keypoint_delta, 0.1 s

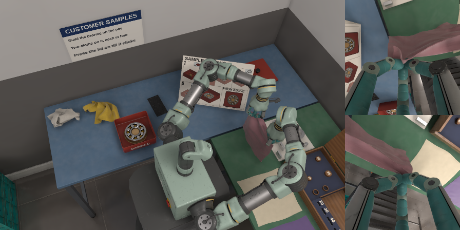R 492 1311 682, 0 100 0, 33 0 -94, 0, tips 0 -7 144, 5 2 144, -6 2 142. L 434 1311 841, 0 100 0, 58 0 -82, 0, tips 0 11 144, 6 -3 142, -6 -2 143. Base. Camera 1560, 0 84 54, 100 -1 0

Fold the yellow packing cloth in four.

R500500500498500505501500496t500512493i482491487m515494490 L500500500503500496497500504t500486492i484509489m517509488 B500500500
